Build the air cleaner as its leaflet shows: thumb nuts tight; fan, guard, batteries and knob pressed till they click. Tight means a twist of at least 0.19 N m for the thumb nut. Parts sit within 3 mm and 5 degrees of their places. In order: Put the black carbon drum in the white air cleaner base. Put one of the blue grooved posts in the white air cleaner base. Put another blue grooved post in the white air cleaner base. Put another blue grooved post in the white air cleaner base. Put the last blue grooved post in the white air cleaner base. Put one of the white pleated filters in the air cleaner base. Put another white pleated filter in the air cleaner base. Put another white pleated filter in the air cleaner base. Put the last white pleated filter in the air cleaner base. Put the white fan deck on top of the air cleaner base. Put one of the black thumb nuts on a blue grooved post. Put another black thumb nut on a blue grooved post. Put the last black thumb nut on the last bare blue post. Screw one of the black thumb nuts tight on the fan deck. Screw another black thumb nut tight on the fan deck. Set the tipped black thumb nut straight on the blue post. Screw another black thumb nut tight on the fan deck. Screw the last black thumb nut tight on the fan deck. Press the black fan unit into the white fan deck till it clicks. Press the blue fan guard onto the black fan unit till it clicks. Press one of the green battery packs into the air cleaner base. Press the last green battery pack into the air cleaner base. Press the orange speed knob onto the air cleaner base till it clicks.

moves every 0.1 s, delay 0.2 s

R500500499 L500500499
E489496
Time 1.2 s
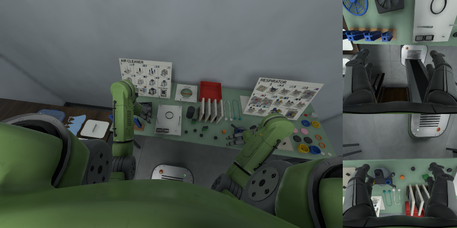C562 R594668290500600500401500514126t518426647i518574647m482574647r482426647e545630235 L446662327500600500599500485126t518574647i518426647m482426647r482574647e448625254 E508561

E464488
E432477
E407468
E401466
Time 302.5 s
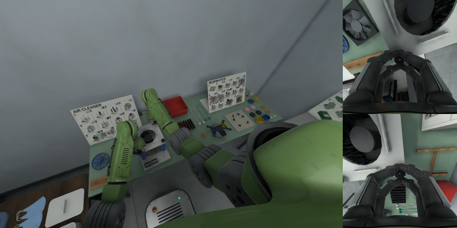C552 R465681370500600500453500588000t519495645i518505646m482507647r482498644e507625304 L446681316500600500598499518000t519504646i518494647m482496645r482506646e445627239 E479552

R502496499500440500500t500491502i500512502 L501497498500441500500i500490501
R501497499500440500500 L501497499500441500500
R500498499500441500500i500502500e500491501 L500497500500441500500
R499498499500441500500 L500499499499440500500
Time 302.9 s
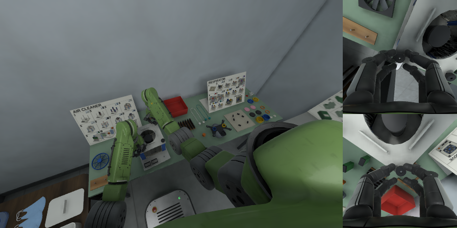C552 R466680370500600500403500523019t519483646i518517646m482517646r482483646e507623305 L446680316500600501552499585018t519518647i518483647m482483647r482517647e445629240 E479552

R500499499500441500500 L500500499500440500500
R501499499500441500500 L500500499500441500500
R501499498500440500500 L501499499500441500500
R500499498500441500500 L501499499500441500500
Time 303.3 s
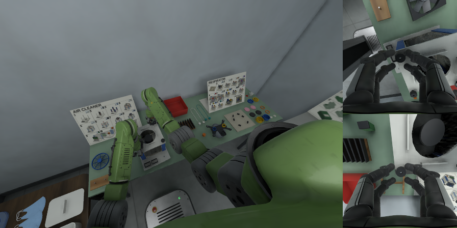C552 R466679370500600500425500434020t519482647i518518646m482518646r482482646e507621304 L446680316500600501460499592020t519518647i518482647m482482647r482518647e445633240 E479552

R500500498500441500500 L501499499500441500500
R501499499500441500500 L500500499500441499500
R501499499500441500500 L500500499500440499500
R500499499500441500500 L500499499500441500500
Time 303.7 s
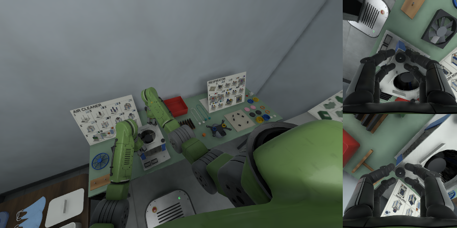C552 R465679370500600500489500401020t519482647i518518646m482518646r482482646e507618304 L446680316500600500409500540020t519518647i518482647m482482647r482518647e445637241 E479552

R500499499500441500500 L500499499500441500500
R501499499500441500500 L500500499500441500500
R501501499500441500500e500490501 L501501499500440500500
R501502499500441500500 L501502499500441500500
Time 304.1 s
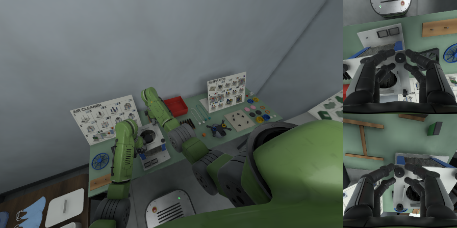C552 R466679370500600500567500426020t519482647i518518646m482518646r482482646e507616304 L446680316500600501409500458020t519518647i518482647m482482647r482518647e445640242 E479552

R500502499500441501500 L500502499500441500500
R500502499500441501500 L500502499500441499500
R501502499500441500500 L501503499500441499500e500503502
R501502499501441500500 L500503499500441500500
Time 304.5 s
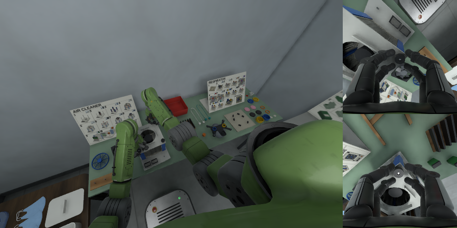C552 R466680370500600500600500501020t519482647i518518646m482518646r482482646e507612305 L446680316500600500472500404020t519518647i518482647m482482647r482518647e445643243 E479552

R500501499500444500500 L500501499500444500500
R500500498500450500500 L500500499501450500500
R500499499500466500500 L501499499501466500500
R501500499500483500500 L501499499500483500500
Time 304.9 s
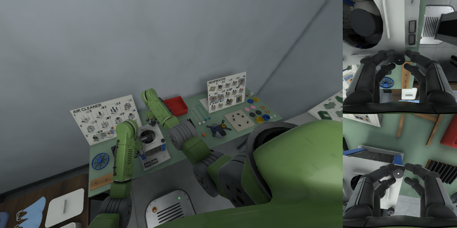C552 R466681370500600500562500579020t519482647i518518646m482518646r482482646e507610305 L446682316500600500557500418020t519518647i518482647m482482647r482518647e445645243 E479552

R501499499500494500500e500502501 L500499499500493500500
R501499499500498501500
hold
R500499499500500500500
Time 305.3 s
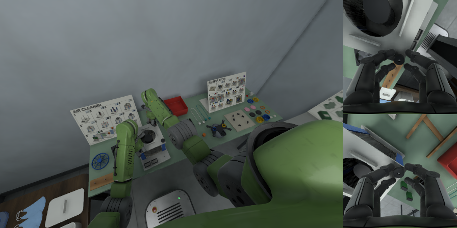C552 R466681370500600500548500588020t519482647i518518646m482518646r482482646e507610304 L446681316500600500570500429020t519518647i518482647m482482647r482518647e445645243 E479552

hold
hold
hold
hold
